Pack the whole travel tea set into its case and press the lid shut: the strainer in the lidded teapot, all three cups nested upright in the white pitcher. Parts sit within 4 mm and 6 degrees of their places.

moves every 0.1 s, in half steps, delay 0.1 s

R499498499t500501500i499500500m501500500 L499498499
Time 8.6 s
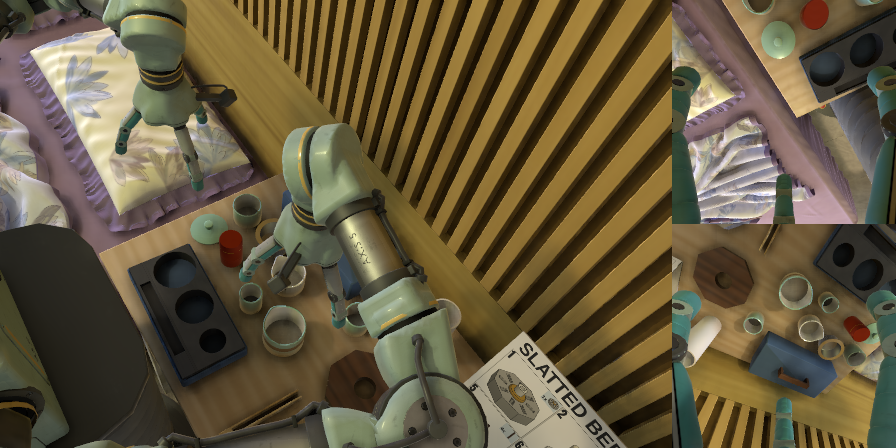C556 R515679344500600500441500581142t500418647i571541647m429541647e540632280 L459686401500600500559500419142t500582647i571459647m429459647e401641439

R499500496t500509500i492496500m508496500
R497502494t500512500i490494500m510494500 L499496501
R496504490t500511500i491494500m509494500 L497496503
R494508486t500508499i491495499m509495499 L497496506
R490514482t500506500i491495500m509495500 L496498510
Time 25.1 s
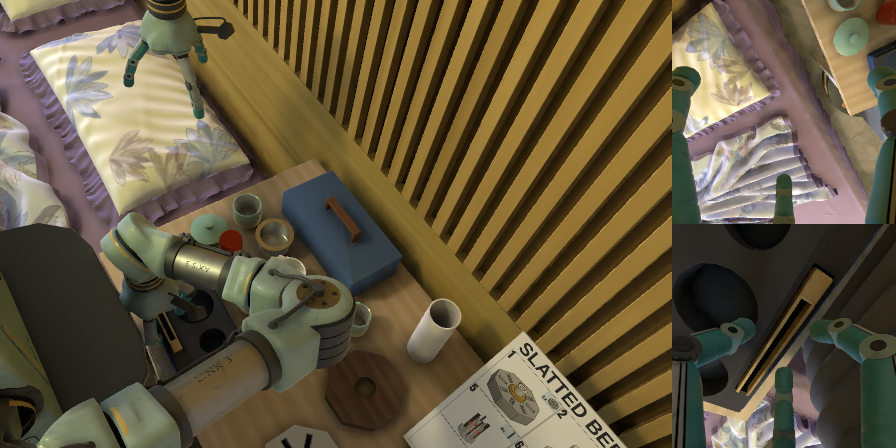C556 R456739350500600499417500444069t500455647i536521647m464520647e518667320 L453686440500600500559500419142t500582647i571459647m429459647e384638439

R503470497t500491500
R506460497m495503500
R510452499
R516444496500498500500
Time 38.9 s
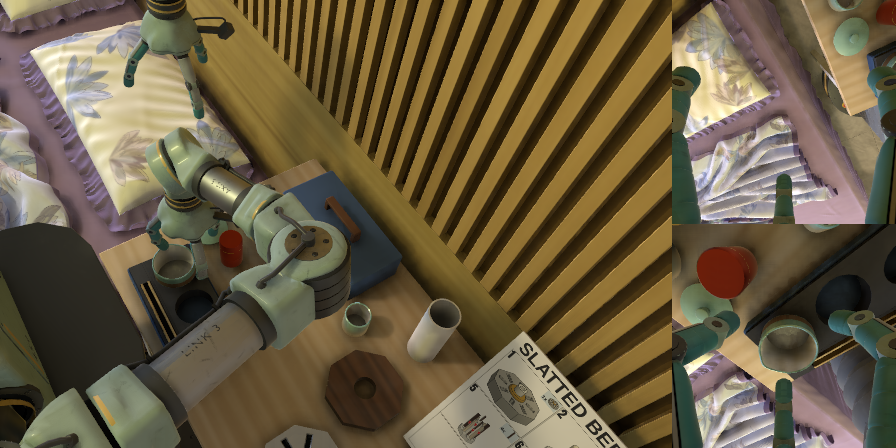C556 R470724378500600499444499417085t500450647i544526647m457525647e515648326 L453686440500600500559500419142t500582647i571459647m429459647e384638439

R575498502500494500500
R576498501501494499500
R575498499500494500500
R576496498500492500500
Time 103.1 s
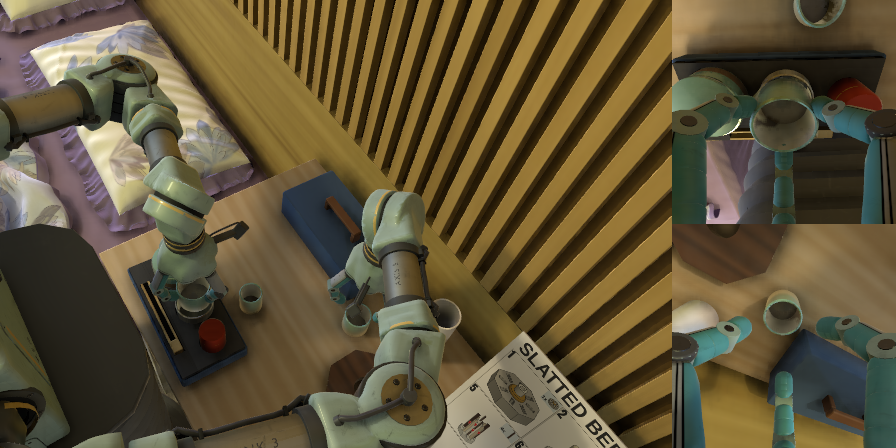C556 R544722359499600500441499581063t500460647i534520646m466519646e538655289 L470726360500600500588500453051t500534646i530483646m472484646e436675420

L496504493
L497504494e501500499
Le501496501
hold
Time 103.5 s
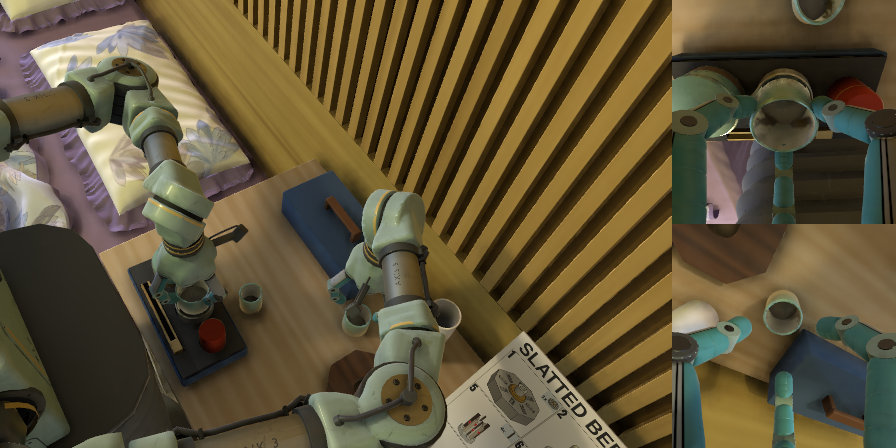C556 R544722359499600500441499581063t500460647i534520646m466519646e538655289 L470727359500600500588500453051t500534646i530483646m472484646e436675420

Li472520485
hold
hold
L499498499
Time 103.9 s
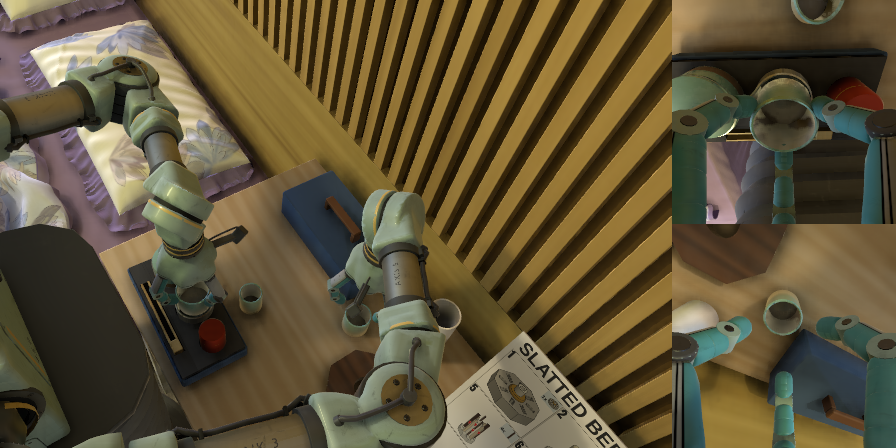C556 R544722359499600500441499581063t500460647i534520646m466519646e538655289 L470727359500600500588500453051t500534646i530484646m472484646e437675420

L499500499
L499506499
L499510499
L499514499
L497516500
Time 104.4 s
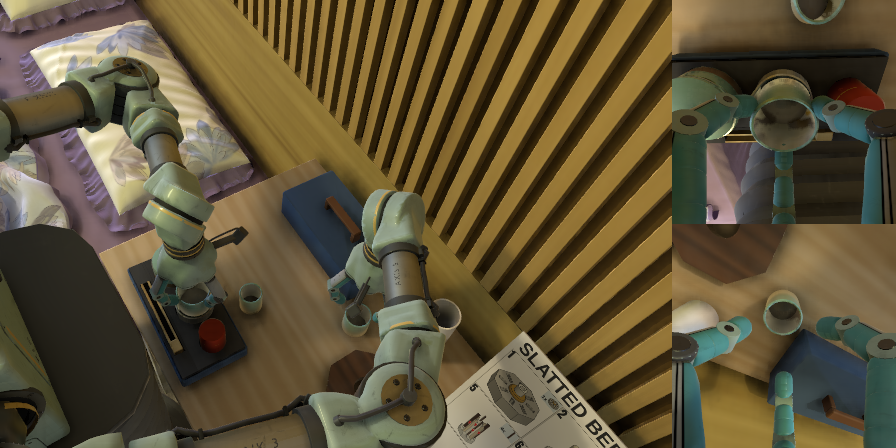C556 R544722359499600500441499581063t500460647i534520646m466519646e538655289 L470729359500600500588500453051t500534646i530484646m472484646e436676420

L499516499
L499516499
L499514499
L499514499e496500504
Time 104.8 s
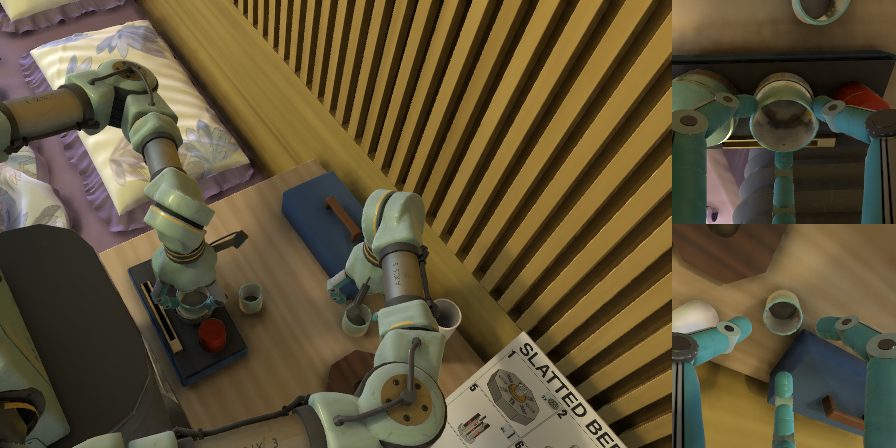C556 R543722359499600500441499581063t500460647i534520646m466519646e538655289 L470732359500600500588500453051t500534646i530484646m472484646e436677419

L499512499e499494504
L499512499e500492503
L497510500
hold
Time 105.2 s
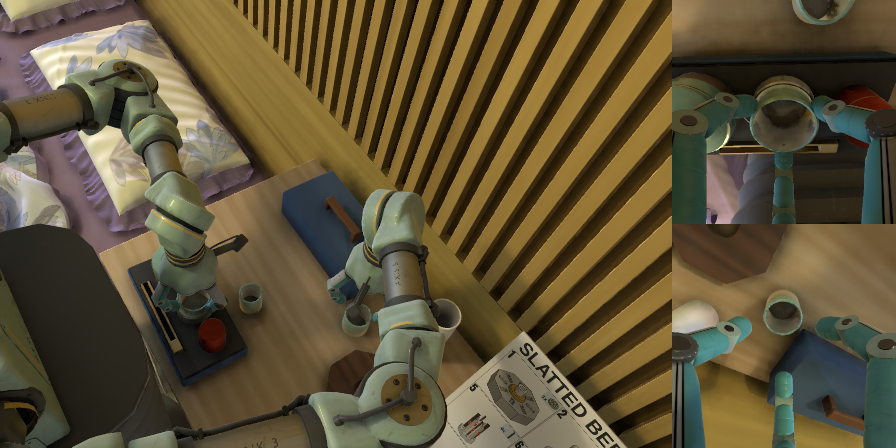C556 R543722359499600500441499581063t500460647i534520646m466519646e538655289 L470734359500600500588500453051t500534646i530484646m472484646e436677419

L499502501
hold
hold
L499498499
